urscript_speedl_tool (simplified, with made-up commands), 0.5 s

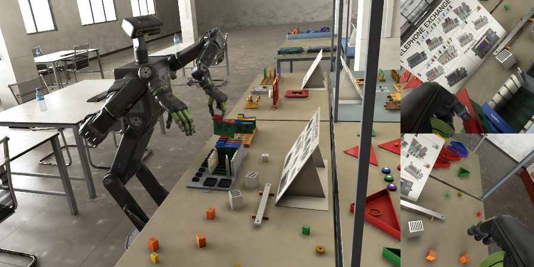R -115 418 1148, 0 100 0, 78 0 -62, 96, tips 15 -12 123, 21 106 124, 4 106 125, -13 107 122, -28 104 102. L 32 505 1513, -6 100 4, -82 -7 56, 21, tips 15 -22 124, 15 -69 125, 7 -45 63, -10 -43 56, -22 -42 51. Base. Camera 756, -4 36 93, 100 10 0

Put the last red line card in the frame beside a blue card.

right: speedl(in_tool([0.000, 0.000, 0.000, 0.00, 0.00, 0.00]), a=5)
right: rq_move(0)
right: set_thumb([0.000, 0.000, 0.000])
right: set_index([0.000, 0.000, 0.000])
right: set_middle([0.000, 0.000, 0.000])
right: set_ring([0.000, 0.000, 0.000])
right: set_little([0.000, 0.000, 0.000])
left: speedl(in_tool([0.079, -0.048, 0.062, 0.00, 0.04, -0.47]), a=5)
left: rq_move(241)
left: set_thumb([0.000, 0.000, 0.000])
left: set_index([0.000, 0.000, 0.000])
left: set_middle([0.000, 0.000, 0.000])
left: set_ring([0.000, 0.000, 0.000])
left: set_little([0.000, 0.000, 0.000])
set_base([0.000, 0.000, 0.000])
